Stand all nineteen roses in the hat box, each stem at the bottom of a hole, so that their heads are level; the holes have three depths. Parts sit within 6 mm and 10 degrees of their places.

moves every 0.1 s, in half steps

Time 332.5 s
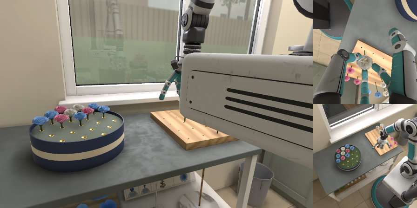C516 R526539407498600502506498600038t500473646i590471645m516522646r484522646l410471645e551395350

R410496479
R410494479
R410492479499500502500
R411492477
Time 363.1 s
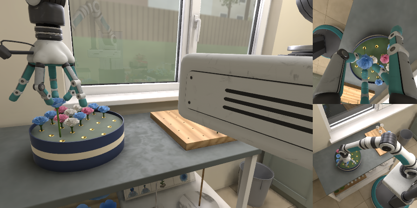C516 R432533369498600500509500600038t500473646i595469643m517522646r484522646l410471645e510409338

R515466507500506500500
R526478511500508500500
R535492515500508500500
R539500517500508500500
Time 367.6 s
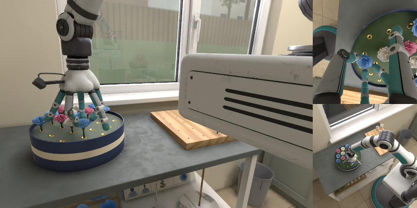C516 R446552377500600501522499598038t500473646i596469643m516522646r484522646l410471645e508414345

R502510501
R503508499
R503506499
R503504499
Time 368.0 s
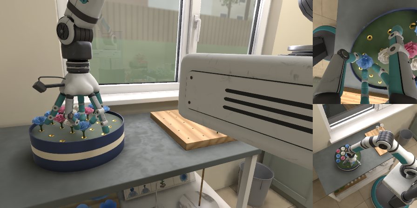C516 R446554377500600501522499598038t500473646i596469643m516522646r484522646l410471645e507415345

R503504499
R503504499
R503502499
R503498499
hold
Rm498495498
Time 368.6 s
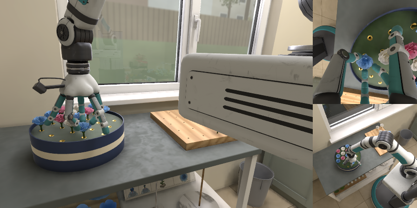C516 R446555377500600501522499598038t500473646i596469643m516522646r484522646l410471645e507415345

hold
hold
hold
Rm497496498
Rt500502499i502499499m498498499r501499499
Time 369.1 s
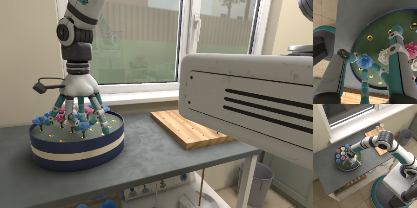C516 R446555377500600501522499598038t500473646i596469643m517522646r484522646l410471645e507415345

Rt500499500i501500500m500500501r499500500
Rm501500500
Rt500499500m501501500r500501500
Rt500499500r500501500
Rt500498500i503499498m501502500r499502500l497499499
Rt500495500i504498497m502504500r497504500l496499498
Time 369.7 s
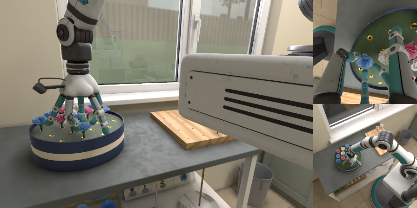C516 R446555377500600502522499598042t500470646i595470644m518523646r483523646l410471645e507415345

Ri507497495l491497495
Ri509497494l488496492
Ri513496490m501502500r498502500l487496492
Ri510497492r499501500l488496491
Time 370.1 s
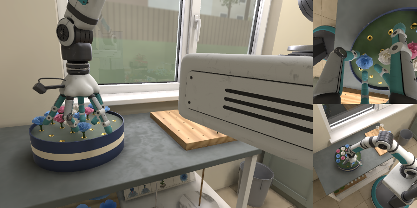C516 R446555377500600502522499598051t500466646i601467639m520527646r481527646l398467638e507415345

Rr499501500l491497492
Ri505498496r500501500
Rr500501500l496498497
Ri509497491r500500501
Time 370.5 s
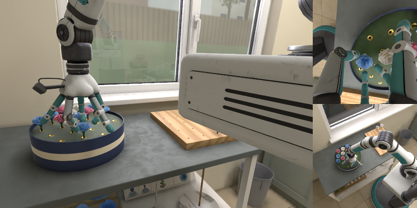C516 R446555377500600502522499598052t500466646i606466635m520528646r480528646l392465634e507415345

R503492499i507498494
R503484499i504499496l497499497
R503474499i504499496
R504464498
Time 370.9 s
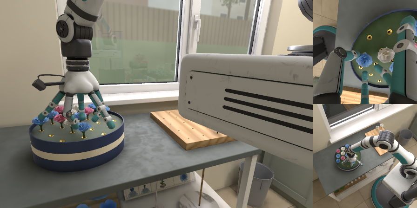C516 R446552377499600502522498598052t500466646i610465632m520528646r480528647l388463630e508414345

R506452499l499500499
R508444503t500499501r499501500
R524446510500496500500t500498500m501501500
R546456517500492500500t500498500
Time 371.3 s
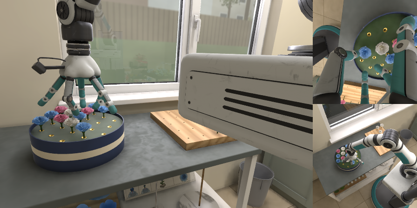C516 R449541377499600502521498598053t500465647i610465632m520528646r479528647l388463629e514407342

R566472523500488500500m501501500
R579488528500486500500
R586496533500486500500
R589498532501486498500
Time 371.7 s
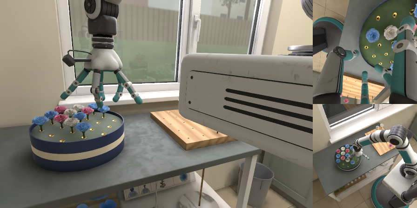C516 R464538384499600502511499599055t500464646i610465632m521529646r479529647l388463629e524401343

R591496531501486498500
R591496531503486499500
R591498531502488501500
R590502530500488500500
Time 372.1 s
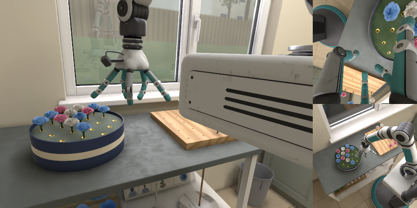C516 R484537391498600502501498600055t500464646i610465632m521529646r479529647l388463629e534397345

R590502530501486498500
R590502530501486498500
R590502530501486498500
R590500530501486498500
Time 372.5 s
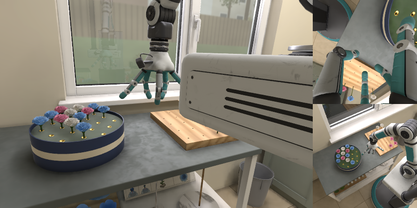C516 R503538398498600502490497599055t500464646i610465632m521529646r479529647l388463629e542395346

R590500530501486498500
R590500530501488498500
R590500530501488498500
R589498532503486499500
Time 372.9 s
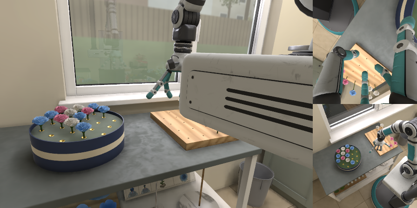C516 R523539405498600502480497598055t500464646i610465632m521529646r479529647l388463629e550394348

R589498532503486499500
R590498530501486498500
R589496528500486500500
R589496528500486500500
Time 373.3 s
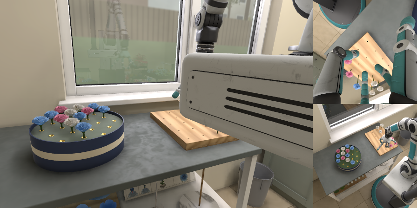C516 R542538412497600503469496595055t500464646i610465632m521529646r479529647l388463629e557394351

R589498528501488498500
R588500529501488498500
R580514527501486498500
R571538523501486498500
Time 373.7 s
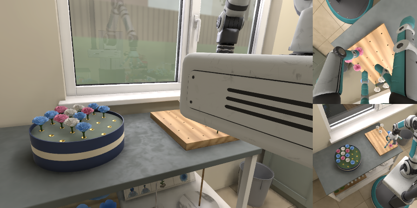C516 R561539418496600503459496591055t500464646i610465632m521529646r479529647l388463629e565395355

R548560518501490498500
R520574510501494498500
R502574504
R497566501
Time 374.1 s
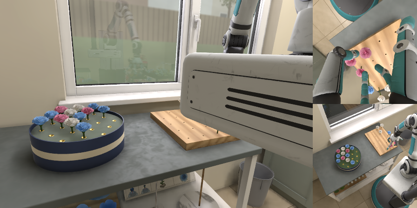C516 R567555421497600503454496589055t500464646i610465632m521529646r479529647l388463629e567404368

R498552499
R498542499
R498534499
R498526499
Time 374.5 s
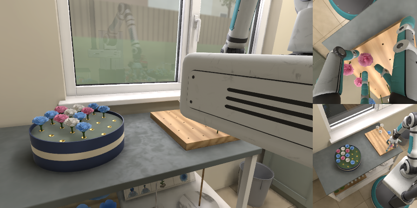C516 R567565421497600503454496589055t500464646i610465632m521529646r479529647l388463629e567410376

R498514499
hold
R501498498
hold
hold
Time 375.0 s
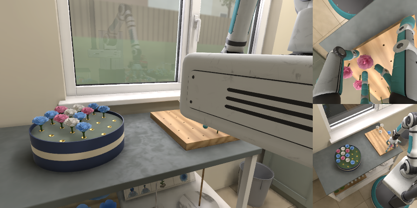C516 R567567421497600503454496589055t500464646i610465632m521529646r479529647l388463629e567411378

hold
hold
R499498497
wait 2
Ri503499497r501499500
Rt500503500m498497500r503496500
Rt500507500m496495500r505494500
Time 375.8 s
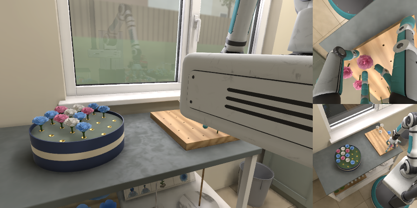C516 R566567421497600503454496589054t500464646i610465632m521528646r480528647l388463629e567411378

Rt500510500m494492500r506492500
Rt500510500m494492500r503495500
Rt500505500m497496500r503495499
Rt500501499m499499499r502498499
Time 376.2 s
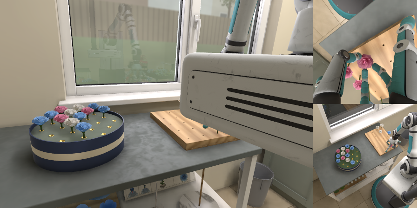C516 R566567421497600503454496589039t500473647i610465632m516523647r484522647l388463629e567411377

Rt500504497i501499499m498496497r504495497l503501503
Rt500507497i497501502m496495497r505494497l506502505
Rt500507497i495502504r504495497l506502505
Rt500504498i494502505m497498499r503497499l506502505
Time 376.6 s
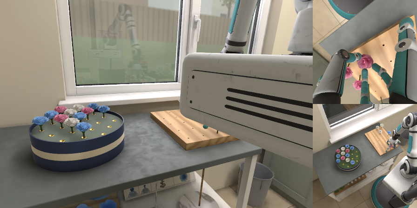C516 R566567421497600503454496589038t500473646i607465634m517522646r485521647l392465633e567411378

Ri494502505l506502505
Rm498497499l506502504
Ri499500501r503497498l506502504
R501494498i501499499l506502504
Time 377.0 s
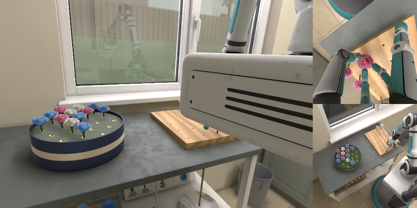C516 R566567421497600503454496589038t500473646i602467639m517523647r484521647l399467638e567411378

R502486497
R502474497
R502464497
R502452497
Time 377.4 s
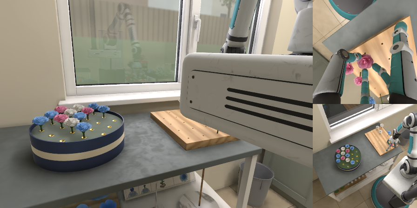C516 R567562421497600503454496589038t500473646i602467639m517522647r485521647l403468641e567408374

R502442497
R490436494500498500500
R470436491
R449450484498496499500
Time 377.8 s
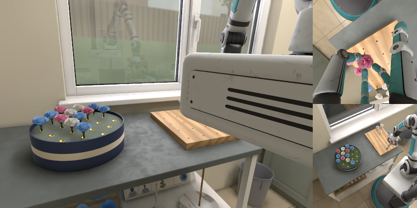C516 R564549420497600503454496588038t500473646i601467639m517522647r485521647l403468641e565400363

R427472480498492499500
R414488479500490500500t500505498i501500499m496496498l502501501
R412494478500490500500m497497498
R412492478500492500500m496496498
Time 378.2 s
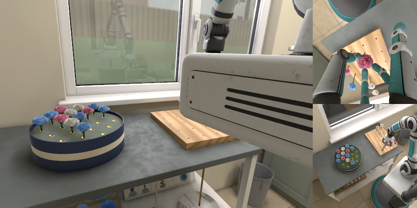C516 R546545416498600503448497585038t500473646i600467640m517522646r485521647l404469642e558397358

R412490478499492502500t500506498i502500499r504496498l503501501
R414492479497490501500i502499499l504501502
R416494480497490501500l504501502
R417496478499492502500m496495498l503501502
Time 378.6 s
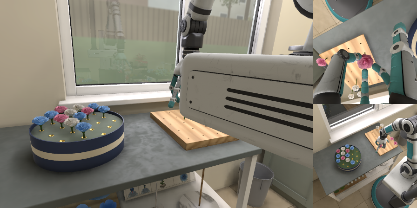C516 R527543411499600502442498581038t500473646i600467640m517522646r485521647l408470644e549397356

R415494477499492502500i499500500
R412492478500490500500
R412492478500490500500i498501502l501500501
R414492479499492502500i495502503
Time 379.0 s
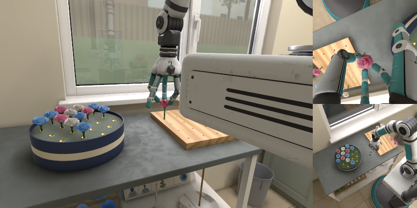C516 R507542406499600502437498577038t500473646i599467640m517522647r485521647l410471645e541398353

R415492477499492502500
R414492479499490502500i498501501
R416492480499490502500i498501501l500500499
R416494480499492502500i498501501
